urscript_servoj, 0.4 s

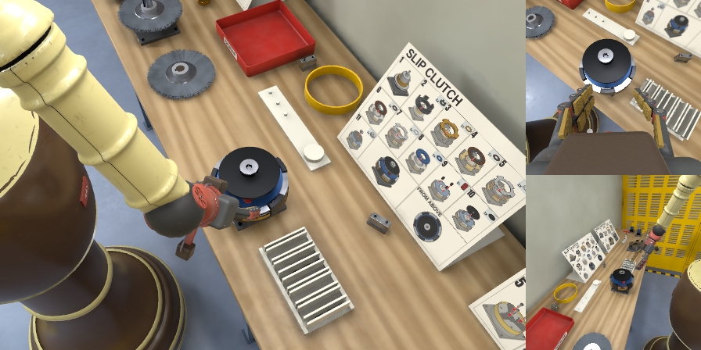R joints 27 -2 81 75 58 40 -137, 502 -66 177, 27 47 -84, 87 -50 0, 82. Torso joints 409. Base. Camera 520 -505 962, 5 53 -84, 99 -10 0
servoj([0.4628, -0.0288, 1.4078, 1.3084, 1.0103, 0.6920, -2.3843])
rq_move(96)
set_torso([0.409])
set_base([0.000, 0.000, 0.0000])

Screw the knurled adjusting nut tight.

servoj([0.6210, 0.1506, 1.4338, 1.1302, 1.0016, 0.9194, -2.6056])
rq_move(95)
